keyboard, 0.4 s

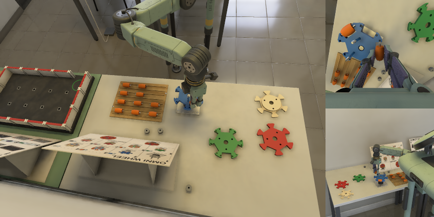R 47 717 416, 0 100 0, 34 0 -94, 22. Base. Camera 838, -10 88 47, 99 12 0

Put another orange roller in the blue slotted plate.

> f10 x22
